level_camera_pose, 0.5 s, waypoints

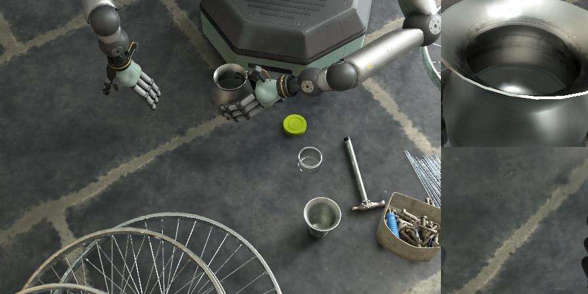R -332 1362 968, 0 100 0, 97 0 -25, 126, tips 0 -75 145, 23 74 147, 0 74 147, -23 74 147. L -39 1321 929, -87 45 19, 22 2 97, 112, tips 0 67 146, 23 -57 147, 0 -63 147, -23 -59 147. Camera 1587, -5 86 50, 100 6 0
R417840492500600500597500475126t500500500i500500500m500500500r500500500 L490830482413545519522502597112t500500500i500500500m500500500r500500500

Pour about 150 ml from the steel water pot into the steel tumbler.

L509829460412547508511505599097t500472503i500516501m500514502r500516501
